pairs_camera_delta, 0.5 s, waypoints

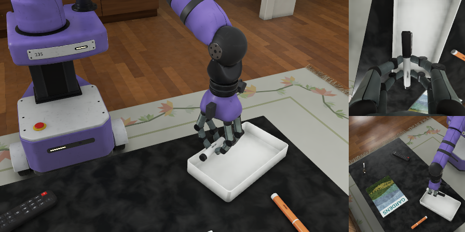R 103 65 813, 0 80 59, 78 38 -51, 11, tips 18 -13 146, 18 14 146, -18 13 146, -18 -14 146. Camera 624, 0 -80 -60

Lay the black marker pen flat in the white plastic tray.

position x=+37 y=+5 z=+26 rotation rx=+0.0 ry=+6.2 rz=+4.3 grip=-11 thumb thumb_x=+0 thumb_y=+13 thumb_z=-6 index index_x=+0 index_y=-18 index_z=-8 middle middle_x=+0 middle_y=-18 middle_z=-8 ring ring_x=+0 ring_y=+18 ring_z=-8
